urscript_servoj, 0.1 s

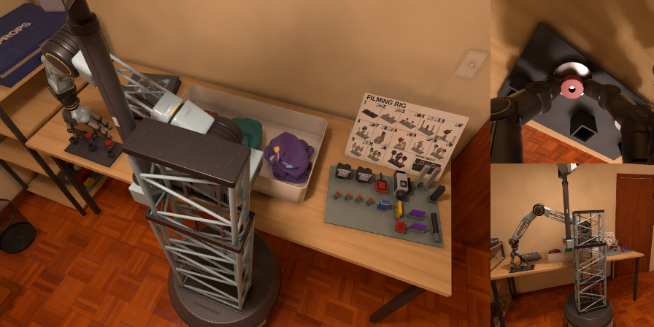R joints -89 61 -15 80 20 41 124, 199 773 49, 0 0 -100, 54 -84 -1, 23, tips 0 -24 176, 30 99 175, 0 22 178, -30 99 175. Torso joints 580. Base. Camera -507 -310 1181, 57 22 -79, 36 -93 0
servoj([-1.5501, 1.0674, -0.2559, 1.3929, 0.3487, 0.7218, 2.1648])
rq_move(216)
set_thumb([0.000, -0.024, 0.176])
set_index([0.030, 0.099, 0.175])
set_middle([0.000, 0.022, 0.178])
set_ring([-0.030, 0.099, 0.175])
set_torso([0.580])
set_base([0.000, 0.000, 0.0000])

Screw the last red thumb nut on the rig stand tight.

servoj([-1.5506, 1.0690, -0.2592, 1.3885, 0.3468, 0.7279, 2.1681])
rq_move(242)
set_thumb([0.000, -0.019, 0.175])
set_middle([0.000, 0.013, 0.176])
set_base([0.000, 0.000, 0.0001])
